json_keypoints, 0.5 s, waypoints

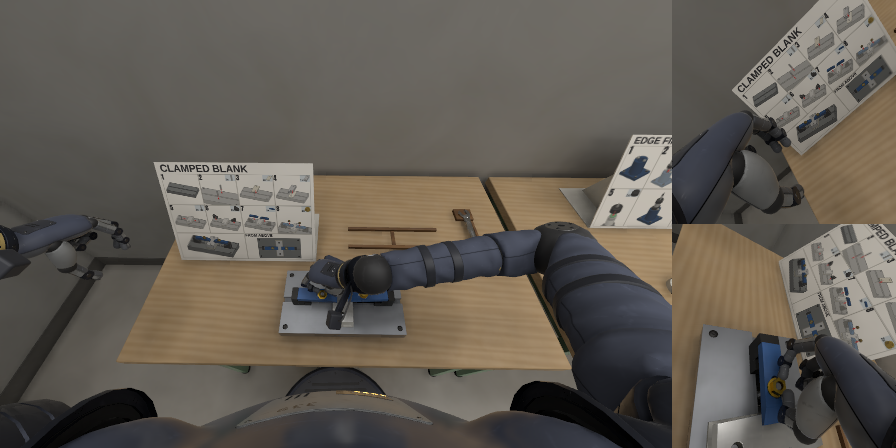R 355 29 80, -1 2 -100, 55 83 1, 0, tips 11 37 106, 25 57 107, 7 45 70, -10 42 62, -21 41 56. L 351 430 272, 0 0 -100, -98 18 0, 49, tips 15 -15 124, 24 -78 125, 6 -79 125, -10 -40 66, -21 -39 60. Base. Camera 124 -1 680, 59 -1 -80, -1 -100 0
{"right": {"points": [355.7, 26.3, 200.1, 349.1, 20.7, 80.0, 360.1, 37.4, 80.3], "thumb": [10.8, 36.5, 105.6], "index": [25.3, 57.2, 107.1], "middle": [6.7, 44.8, 69.6], "ring": [-9.6, 41.6, 62.0], "little": [-21.1, 40.5, 56.2]}, "left": {"points": [351.1, 430.0, 392.1, 317.4, 435.7, 272.1, 385.2, 423.6, 272.2], "thumb": [14.9, -14.5, 124.4], "index": [23.5, -78.2, 125.4], "middle": [6.4, -78.6, 125.1], "ring": [-9.7, -40.4, 66.1], "little": [-21.4, -38.8, 59.5]}, "base": [0.0, 0.0, 0.000]}

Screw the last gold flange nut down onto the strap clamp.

{"right": {"points": [355.0, 26.1, 200.2, 345.6, 16.4, 80.0, 362.1, 41.4, 80.5], "thumb": [9.4, 29.3, 106.6], "index": [26.2, 65.2, 108.2], "middle": [6.7, 44.8, 68.8], "ring": [-9.7, 41.6, 61.1], "little": [-20.8, 40.6, 56.4]}, "left": {"points": [350.8, 430.0, 392.3, 317.0, 435.7, 272.2, 384.9, 423.3, 272.3], "thumb": [15.0, -14.6, 124.4], "index": [23.4, -78.1, 125.3], "middle": [6.4, -78.4, 125.0], "ring": [-9.7, -40.6, 65.6], "little": [-21.2, -38.6, 59.7]}}
